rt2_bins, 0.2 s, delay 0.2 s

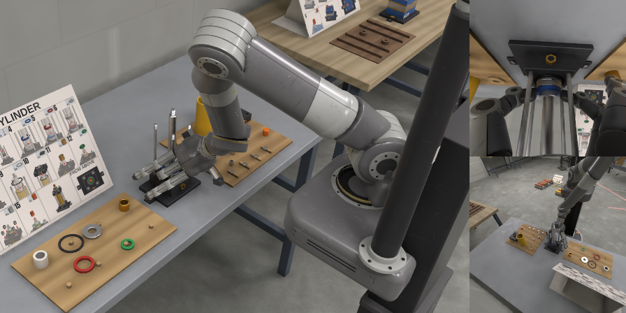R 587 30 66, 67 0 -74, 0 100 0, 40, tips 0 -32 158, 30 110 168, 0 32 160, -30 111 168. Base. Camera -253 967 1101, 44 -65 -62, -78 -62 10

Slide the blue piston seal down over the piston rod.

0 128 128 128 128 128 128 190 128 125 129 128 128 128 128 130 129 128 128 128 128 128 128
